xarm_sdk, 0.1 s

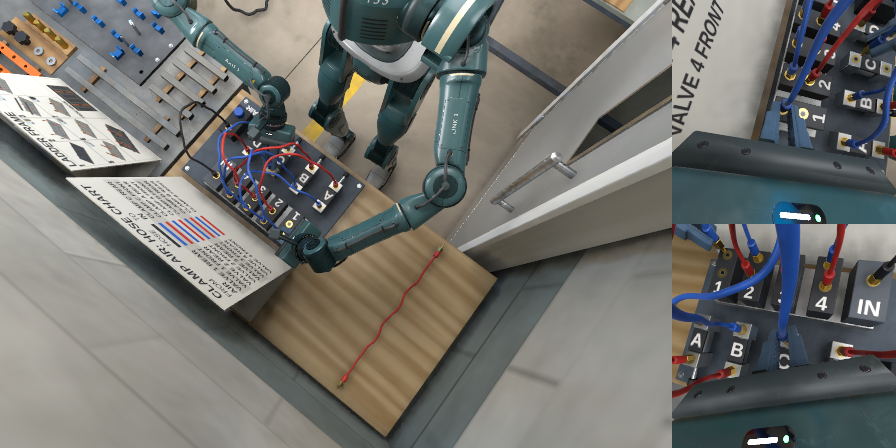R 449 -16 89, 57 24 -79, 40 -92 0, 13. L 577 136 98, 2 -61 -79, -100 -4 0, 12. Base. Camera 640 366 1208, -15 -12 -98, -62 79 0
right.set_servo_cartesian([448.9, -16.2, 89.2, 179.9, -38.0, 23.3])
right.set_gripper_position(99)
left.set_servo_cartesian([577.1, 135.9, 97.9, -179.9, -37.9, -87.9])
left.set_gripper_position(94)
base.move(0.0, 0.0, 0.0)

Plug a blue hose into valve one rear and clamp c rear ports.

right.set_servo_cartesian([448.6, -16.3, 89.3, 179.9, -38.0, 23.3])
right.set_gripper_position(4)
left.set_servo_cartesian([577.1, 135.9, 93.9, -179.9, -37.9, -87.9])
left.set_gripper_position(1)
base.move(0.1, 0.1, 0.0)
